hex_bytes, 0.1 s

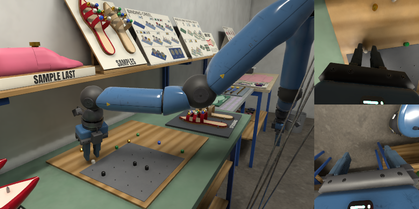R 745 597 1223, 0 100 0, -53 0 -85, 94. L -233 382 682, -16 97 19, 77 0 64, 25. Base. Camera 1243, 0 28 96, 100 0 0

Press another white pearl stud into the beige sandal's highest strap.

8008008008008008000007F28048327F17647FFBBF800800800
